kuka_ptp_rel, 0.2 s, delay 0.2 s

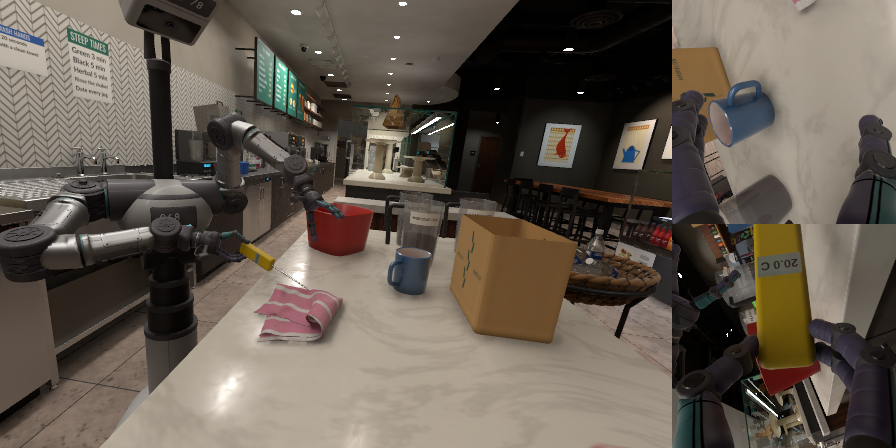R joints 75 26 96 120 22 30 68, 318 111 935, 37 91 -19, -25 -10 -96, 26, tips 0 -18 96, 8 19 96, -8 20 96. L joints 154 -15 -28 105 72 -25 -56, 435 266 1003, 69 13 -71, -68 -18 -71, 83, tips 0 50 96, 8 -49 96, -8 -49 97. Torso joints 228. Camera 1007 -164 1176, -76 61 -22, 61 79 8

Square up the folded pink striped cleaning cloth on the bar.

R: GRIP(11.1)
L: PTP_REL {A1 -3.28, A2 -0.20, A3 1.30, A4 -5.58, A5 -6.11, A6 -0.67, A7 6.87}
